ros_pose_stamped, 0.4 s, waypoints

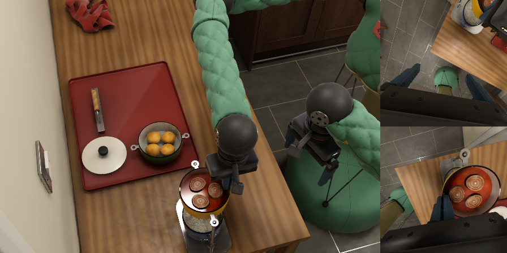R 852 138 207, 1 -1 -100, 96 -27 1, 4. L 694 217 287, 0 0 -100, 0 -100 0, 110. Camera 1200 533 1153, -31 -50 -81, -86 52 0
right_pose: {position: {x: 0.8517, y: 0.1377, z: 0.2070}, orientation: {x: 0.796, y: 0.605, z: 0.001, w: 0.006}}
right_gripper: {position: 0.0035}
left_pose: {position: {x: 0.6940, y: 0.2171, z: 0.2874}, orientation: {x: -1.000, y: 0.000, z: 0.001, w: 0.000}}
left_gripper: {position: 0.1100}

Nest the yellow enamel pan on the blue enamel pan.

right_pose: {position: {x: 0.8512, y: 0.1381, z: 0.2025}, orientation: {x: 0.796, y: 0.605, z: 0.003, w: 0.009}}
right_gripper: {position: 0.0005}
